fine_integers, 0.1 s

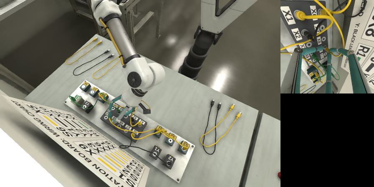R 666 -246 74, 51 -37 -77, 52 -58 62, 21, tips 0 -22 199, 8 11 200, -8 14 201. Base. Camera 772 -46 688, -40 -22 -89, -45 89 -2
66550,-24626,7423,23303,9561,4722,2141,0,-2170,19927,827,1069,20019,-799,1397,20082,0,0,0

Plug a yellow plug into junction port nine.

66523,-24645,6799,23376,9598,4643,649,0,-2115,19929,189,708,19888,-494,923,19981,8,-1,0
